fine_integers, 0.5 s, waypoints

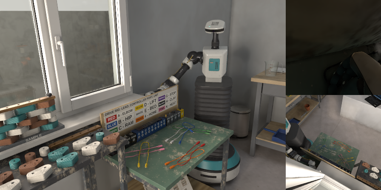R 563 -491 -1, 0 0 -100, 97 23 0, 0, tips 17 37 107, 19 49 108, 6 43 64, -10 41 57, -21 40 52. Base. Camera 2145 29 783, -90 -30 -30, -30 95 -4
56289,-49115,-141,-19508,-24589,27,0,1736,3738,10725,1939,4925,10796,648,4336,6405,-972,4063,5737,-2144,4029,5220,0,0,0

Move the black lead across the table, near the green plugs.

56299,-49204,324,-19520,-24603,26,0,2137,6235,8822,2548,2775,8798,647,4504,6247,-1063,4234,5570,-2143,4125,5126,-13,16,1
